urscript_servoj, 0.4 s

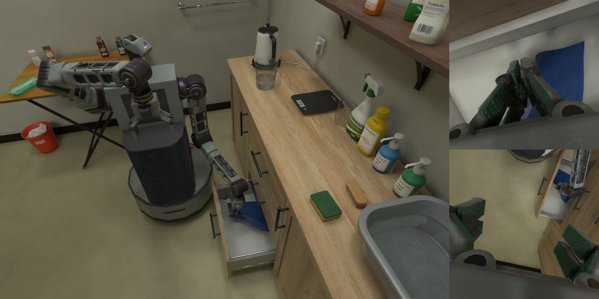R joints 138 4 -107 69 139 -98 60, 501 78 996, 0 0 -100, 0 100 0, 112. L joints -3 -4 24 88 8 -88 65, 413 362 240, 1 -19 -98, -100 0 -1, 3. Torso joints 22. Camera 1247 231 1578, -71 9 -69, 18 98 -6
servoj([2.4103, 0.0773, -1.8760, 1.2008, 2.4189, -1.7041, 1.0470]) # right
rq_move(0) # right
servoj([-0.0578, -0.0645, 0.4141, 1.5436, 0.1374, -1.5325, 1.1425]) # left
rq_move(248) # left
set_torso([0.022])

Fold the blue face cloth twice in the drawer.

servoj([2.4108, 0.0781, -1.8757, 1.2019, 2.4190, -1.7039, 1.0476]) # right
servoj([-0.1066, -0.0786, 0.4198, 1.5867, 0.1471, -1.5312, 1.1282]) # left
rq_move(255) # left
